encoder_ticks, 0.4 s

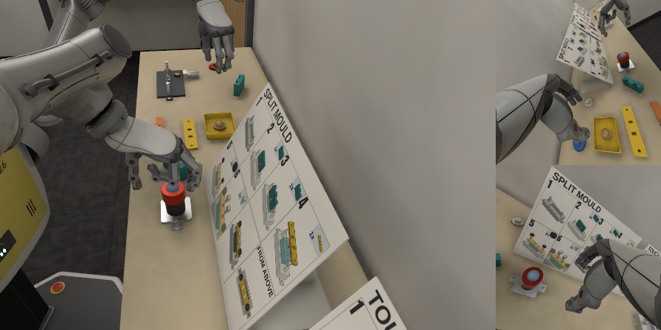R joints 132 43 -86 113 -85 76 -86, 428 59 177, 0 0 -100, 99 11 0, 79, tips 11 3 134, 25 98 136, 7 99 135, -11 44 71. L joints 57 115 -31 107 138 -76 -29, 458 470 224, 0 0 -100, -64 77 0, 58, tips 13 -14 134, 25 -88 135, 7 -88 135, -11 -44 71. Torso joints 478. Camera 602 -385 625, -4 75 -66, 100 8 4
3552,2538,1069,3337,1085,2916,1065,79,11,3,134,25,98,136,7,99,135,-11,44,71,2696,3358,1698,3267,3620,1186,1721,58,13,-14,134,25,-88,135,7,-88,135,-11,-44,71,478

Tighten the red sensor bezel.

3539,2652,1080,3373,1103,2919,974,79,11,3,134,25,99,136,7,99,135,-11,43,70,2695,3358,1698,3268,3620,1186,1720,58,13,-14,134,25,-87,135,7,-88,135,-11,-44,71,478
